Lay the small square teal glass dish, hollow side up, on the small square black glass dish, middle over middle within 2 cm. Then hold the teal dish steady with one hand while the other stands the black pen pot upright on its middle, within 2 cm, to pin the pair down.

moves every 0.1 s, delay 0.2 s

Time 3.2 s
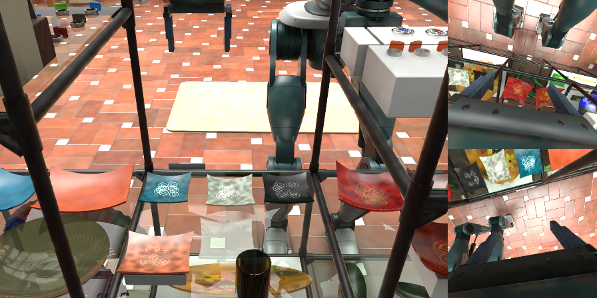C533 R487575464500600501400500501110e448526528 L574587456500600500600500499110e644560463

hold
R499501499500502500500 L500500500500500502500
R499503497499505500500 L499501500499499504500e508498499
R498506494498509501500 L498502500498498508500e516496499
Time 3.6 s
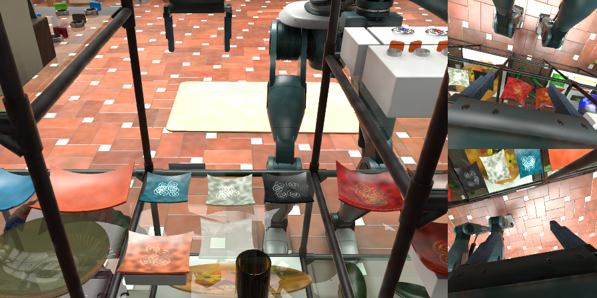C533 R487575464500600501400500501110e448526528 L574587456500600500600500499110e644560463

R496508492498513502500 L497502500497498512500e523494500
R495510490498516502500 L497503500497498514500
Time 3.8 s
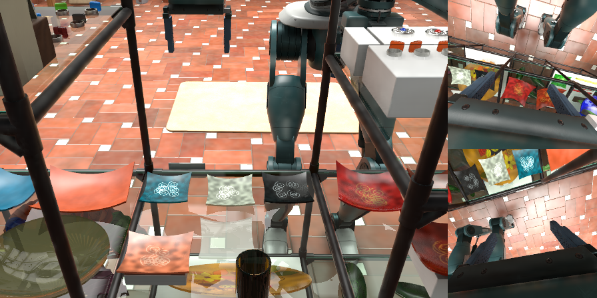C533 R487576464500600500400500506110e448526527 L574587456496600499600504499110e645560463

R495511489497517502500 L496503500497497515500e527502512
R495511490497518501500 L496503500497497516500e527505516
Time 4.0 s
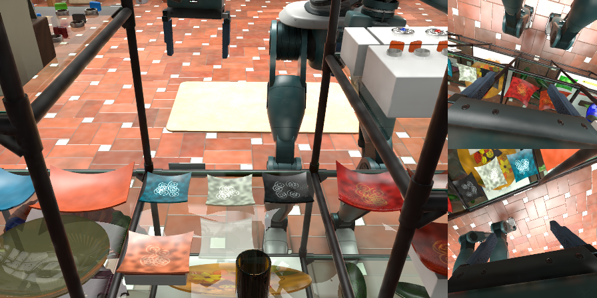C533 R486578462498600499401498516110e448526527 L573587456487599497599514501110e650559463

R495510490497518501500 L496503500496497516500
R494511489497518502500 L496503500496498516500
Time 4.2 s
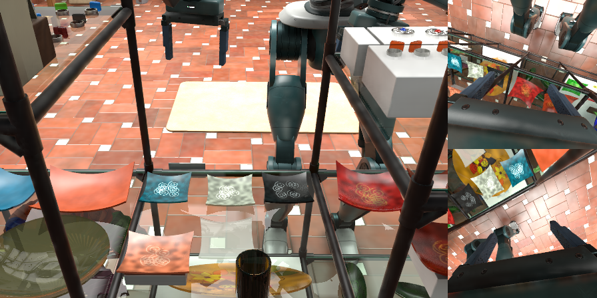C533 R485580460496600497404497528110e448525525 L572588456476597494597524503110e655559465

R495511489497518502500 L496502500496498516500
R495511490497518502500 L497502500497497516500
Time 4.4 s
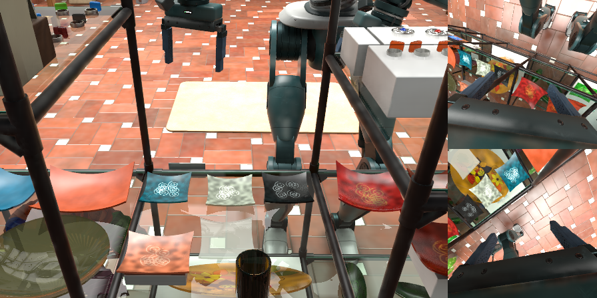C533 R484582458495600496407497538110e448526524 L572588456468594492594533503110e660561469

R495511490497517502500 L497502501497497516500
R495510490497517502500 L497501500497497515500
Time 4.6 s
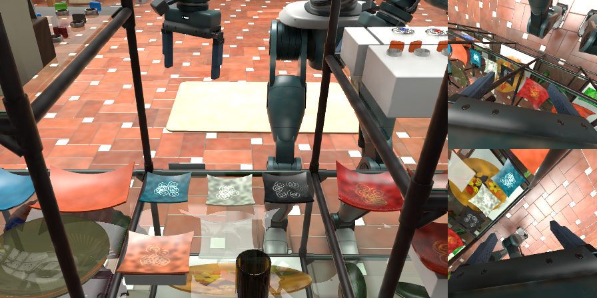C533 R483584456493600495413496550110e447526522 L571589456457590489590543504110e665562473

R495509490497516501500 L497501500496498514500
R496508492498513501500 L498500500497498511500
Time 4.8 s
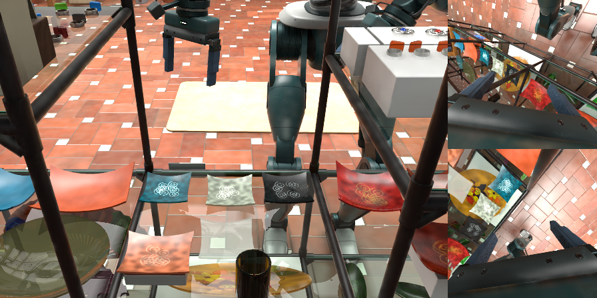C533 R482587453490599494422496563110e448527521 L570589456445582486583556505110e670563479

R498506495498508501500 L499500500498498508500
R499503498499504501500 L499500500499499505500
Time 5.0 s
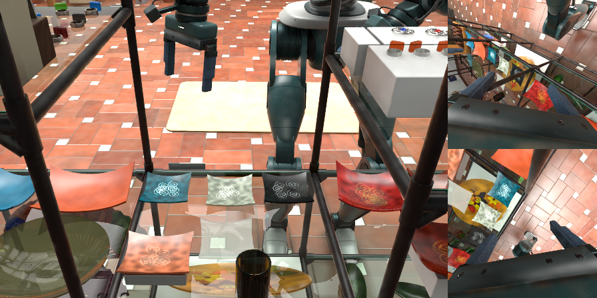C533 R481589451489599493430497571110e448529520 L569589456438576483577564504110e674563483

hold
hold
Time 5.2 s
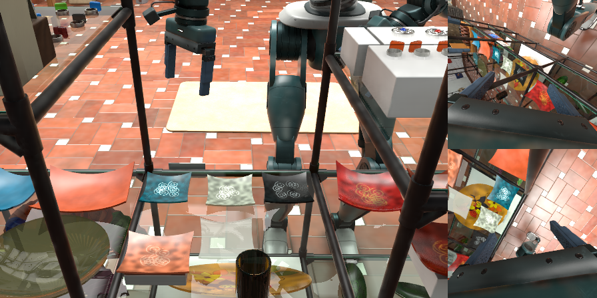C533 R480590450488599493433497574110e449532519 L569589456435574481574567505110e676563486

hold
R500503500 L500503500
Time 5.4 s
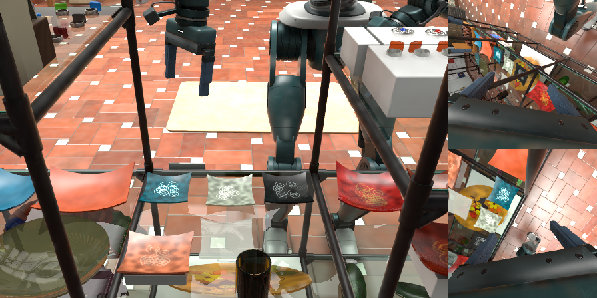C533 R480590450487599493434497575110e449532519 L569589456434572481573568505110e677563487

R500509500e500508500 L500509500e500508498
R500518500e500517500 L500518500e500517498
R500524500e500523500 L500525500e500523499
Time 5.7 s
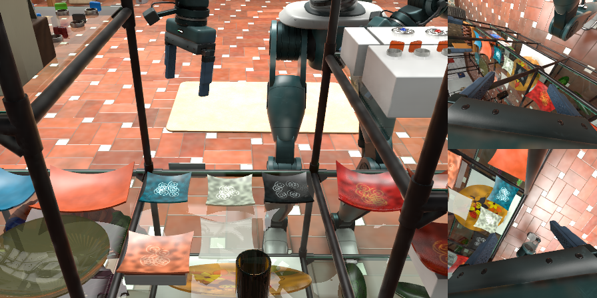C533 R480590450487599493434497575110e449532519 L569590456434572481573568505110e677563487

R500527500e501525500 L500527500e500523502
R500525500e501523500 L500525500e500522501
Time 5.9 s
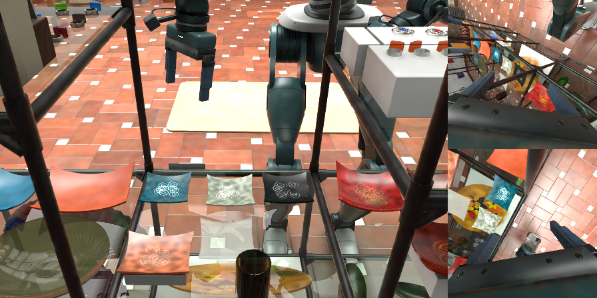C533 R480594450487599493434497575110e449535519 L569593456434573481573568505110e677566487

R500522499e500522500 L500522500e500522500
R500518499e499520500 L500519500e500522498
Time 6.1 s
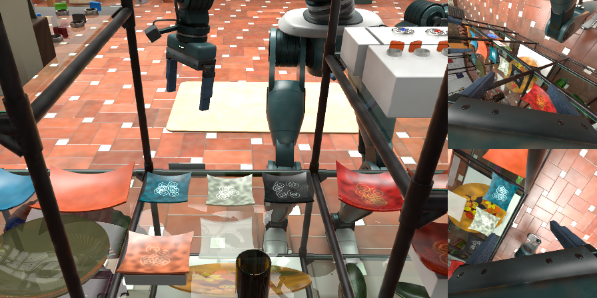C533 R480599450487599493434497575110e449540519 L569599456434572481573568505110e677571487

R500513500e499516500 L500513500e500519497
Le500510498
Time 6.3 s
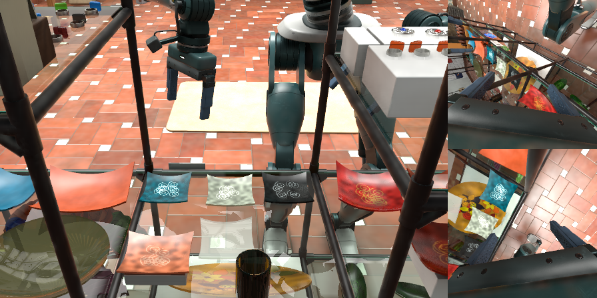C533 R480604450487599493434497575110e450545519 L569604456434572481573568505110e677575487

hold
hold
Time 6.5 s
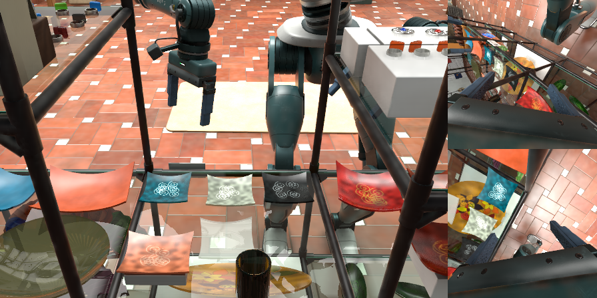C533 R480607450487599493434497575110e449549519 L569607456434573481573568505110e677580487

hold
hold
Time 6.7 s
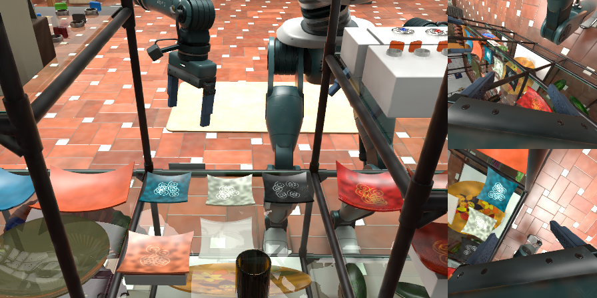C533 R480607450487599493434497575110e449549519 L569607456434572481573568505110e677580487

R498503497500503500500
R495508492499507500500
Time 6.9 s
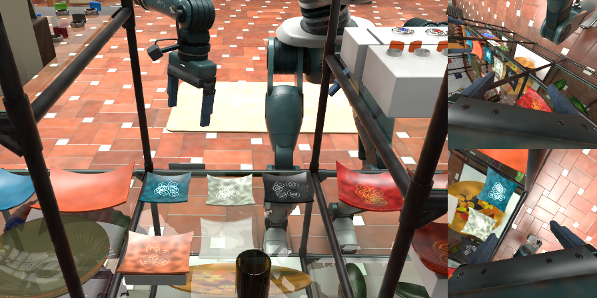C533 R480607450487599493434497575110e449549519 L569607456434572481573568505110e677580487

R491516484499511500500
R487523478498515500500
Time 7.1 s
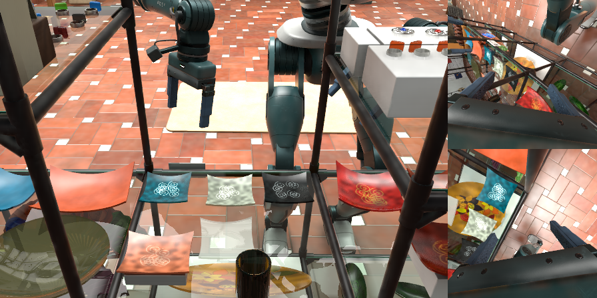C533 R480608449487599493436497577110e449550519 L569607456434572481573568505110e677580487

R487526474498517500500
R490525474498518501500
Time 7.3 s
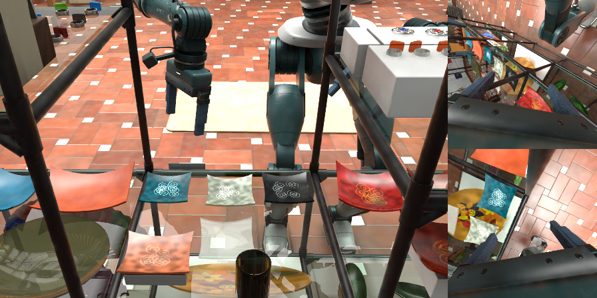C533 R478611447486599493441497580110e451553517 L569607456434572481573568505110e677580487

R494522473498518501500
R496518474498518501500
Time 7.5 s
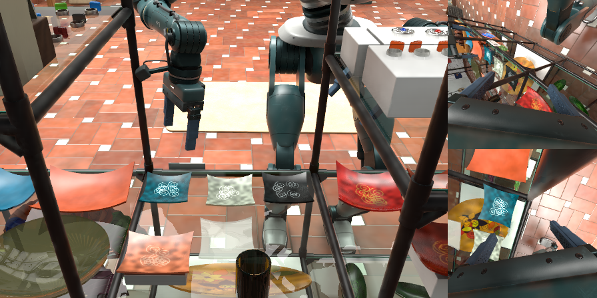C533 R475616442486599494451499587110e454559514 L569607456434572481573568505110e677580487

R495514474498518502500
R494511475499517502500
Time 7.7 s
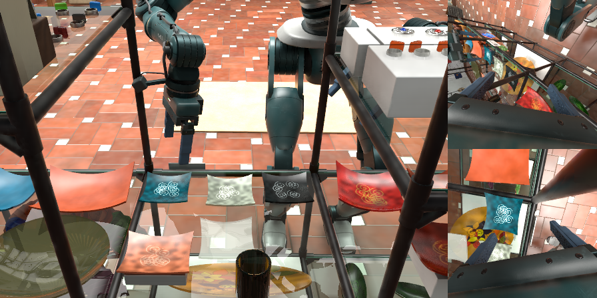C533 R474621436484599495463499593110e458565510 L569607456434572481573568505110e677580487

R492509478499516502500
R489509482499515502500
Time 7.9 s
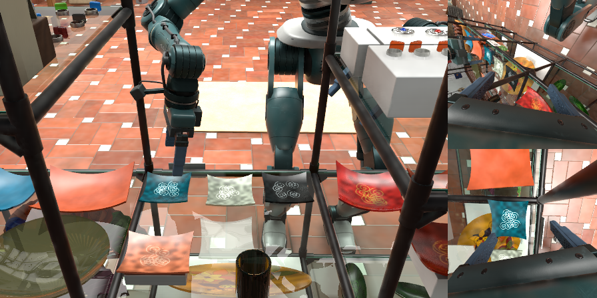C533 R473625429482598496478500598110e462569505 L569607456434572481573568505110e677580487

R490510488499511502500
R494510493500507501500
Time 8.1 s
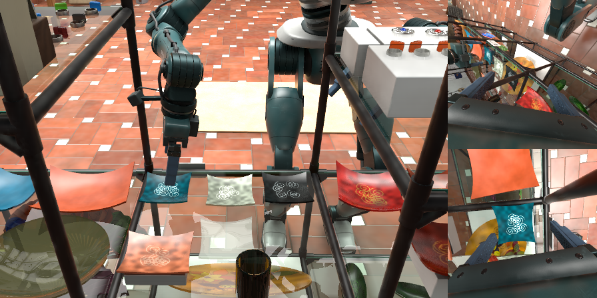C533 R471627425480598498489500599110e465572500 L569607456434572481573568505110e677580487

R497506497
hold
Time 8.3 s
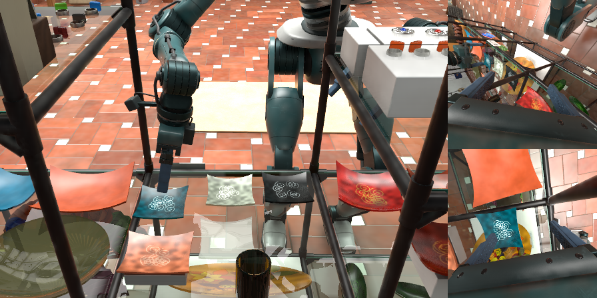C533 R469629423479598499497500600110e467573497 L569607456434572481573568505110e677580487

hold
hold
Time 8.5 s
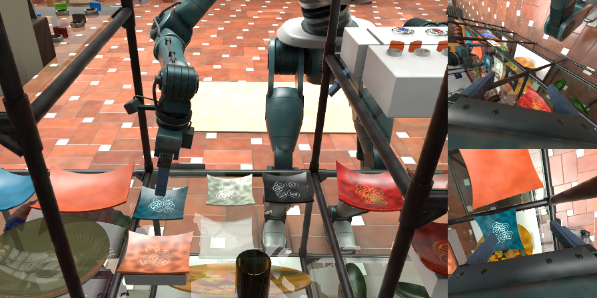C533 R469630422479598500499500600110e468574496 L569607456434572481573568505110e677580487

R499500495
R499501487
R497502475500501501500
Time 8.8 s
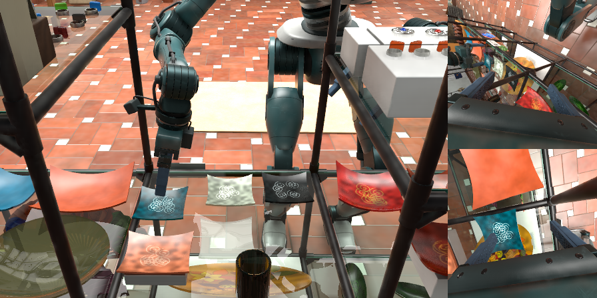C533 R469630422479598500498500600110e468574497 L569607456434572481573568505110e677580487

R496503467500501502500
R497502470499501502500
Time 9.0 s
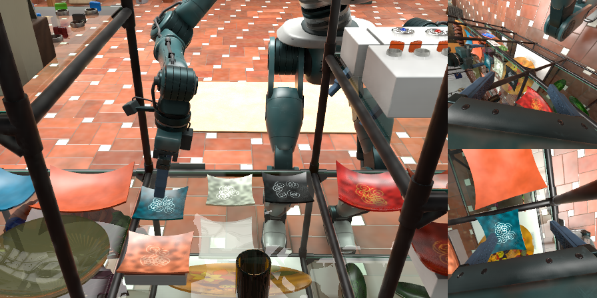C533 R468630420479598500498500600110e469574494 L569607456434572481573568505110e677580487

R498501480
R499501491
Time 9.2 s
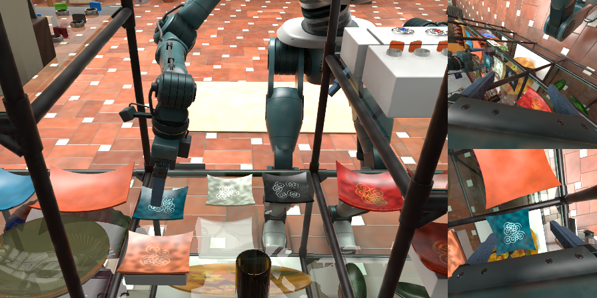C533 R467631413478597500499500600110e472574488 L569607456434572481573568505110e677580487

hold
R500500500
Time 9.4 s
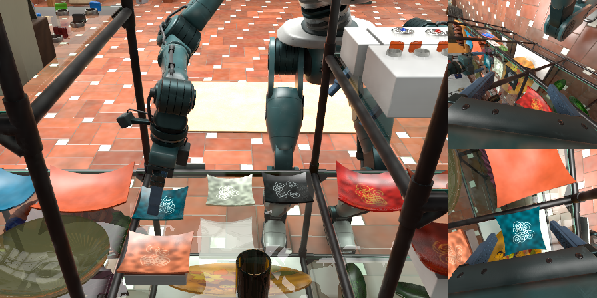C533 R467631410477597500500500600110e474574484 L569607456434572481573568505110e677580487

hold
R500501500
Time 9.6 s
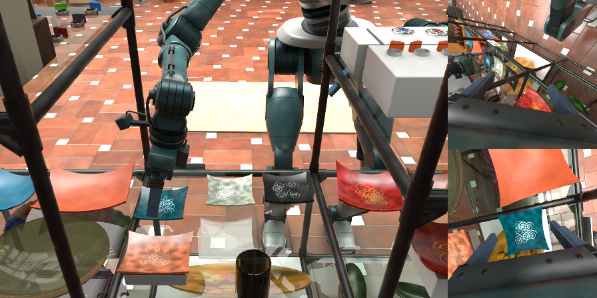C533 R467631408477597499500500600110e474574483 L569607456434572481573568505110e677580487

R500505500
R499510500501500500500
R499512499
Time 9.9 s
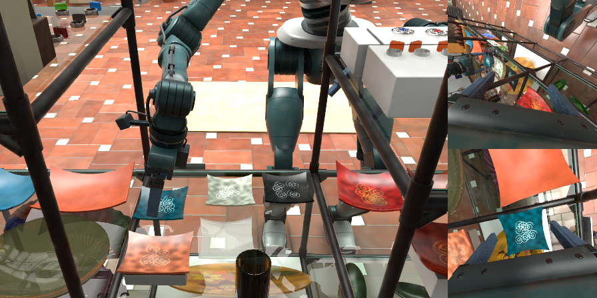C533 R467631408477597499500501600110e474574483 L569607456434572481573568505110e677580487

R500511499
R500509500
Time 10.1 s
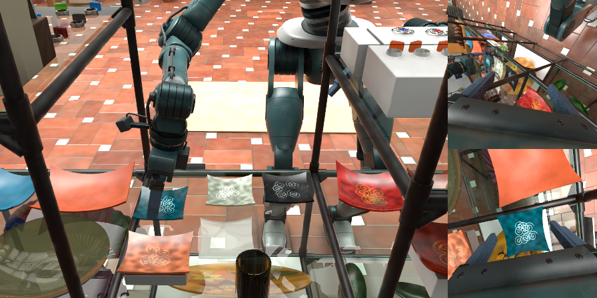C533 R467633408477597500500500600110e475574483 L569607456434572481573568505110e677580487

R500507500
hold
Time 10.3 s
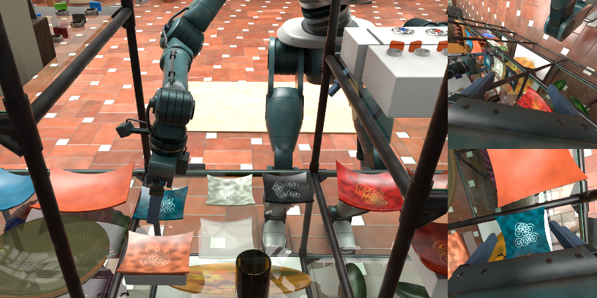C533 R467635408477597500500500600110e476574482 L569607456434572481573568505110e677580487

R500501500
hold
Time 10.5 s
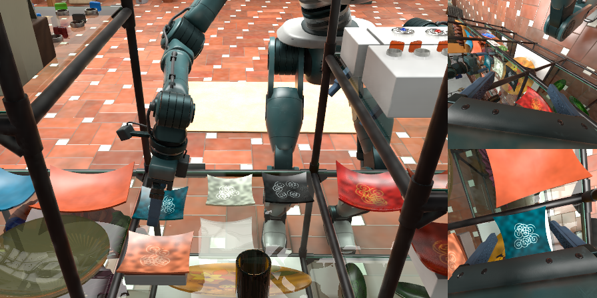C533 R467637408477597500500500600110e476575482 L569607456434572481573568505110e677580487

hold
R500500500500500500493
hold
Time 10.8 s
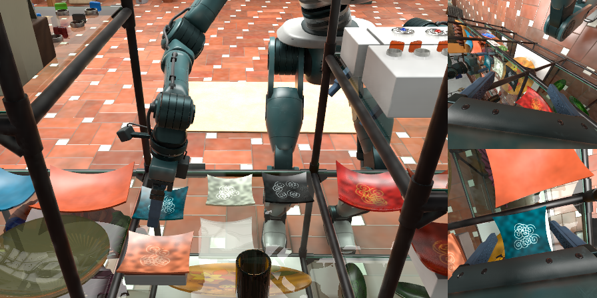C533 R467637408477597500500500600110e477575482 L569607456434572481573568505110e677580487

R500500500500500500493
R500500500500500500493
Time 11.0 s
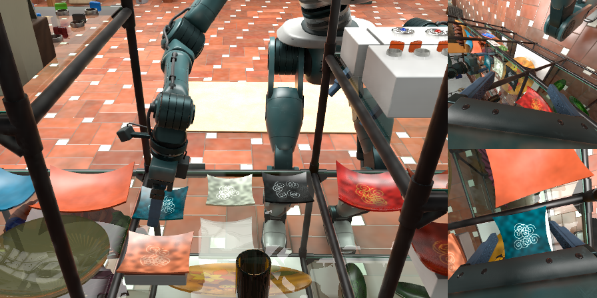C533 R467637408477597500500500600103e477575482 L569607456434572481573568505110e677580487

R500500500500500500493
hold
